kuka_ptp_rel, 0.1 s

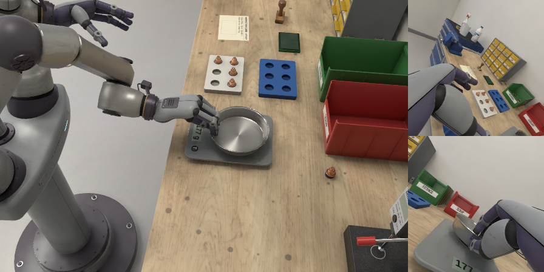R joints -32 42 114 45 -63 -35, 601 -49 947, 66 -2 -75, 74 -9 66, 0, tips 17 48 136, 23 62 138, 6 61 137, -13 66 134. L joints -63 3 133 98 -80 16, 351 113 1116, 88 -30 -38, -29 -95 9, 106, tips 17 12 136, 28 -115 137, 5 -116 138, -18 -116 134. Camera 614 -694 1674, -3 64 -77, 100 5 0

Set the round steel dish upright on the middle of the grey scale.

R: PTP_REL {A1 -0.02, A2 -0.05, A3 -0.04, A4 0.06, A5 0.06, A6 -0.08}
R: GRIP(0.3)
R: SET_thumb({thumb_x 0.0, thumb_y -5.7, thumb_z 2.1})
R: SET_index({index_x 0.5, index_y 4.5, index_z 1.5})
R: SET_middle({middle_x 0.0, middle_y 2.0, middle_z 1.0})
R: SET_ring({ring_x 0.0, ring_y 1.0, ring_z 0.0})
